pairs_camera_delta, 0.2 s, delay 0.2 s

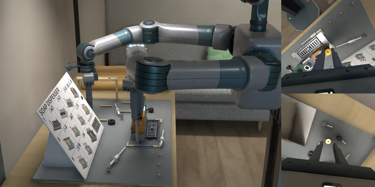R -239 53 1899, 1 93 36, -19 -35 92, 41. L -14 85 1624, 1 93 37, -55 31 -77, 25. Base. Camera 1661, -1 -93 -37

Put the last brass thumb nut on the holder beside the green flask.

L: position x=+0 y=+0 z=+0 rotation rx=+0.5 ry=+54.6 rz=+21.4 grip=-25 | base forward=+0 left=+0 turn_left=+0.0
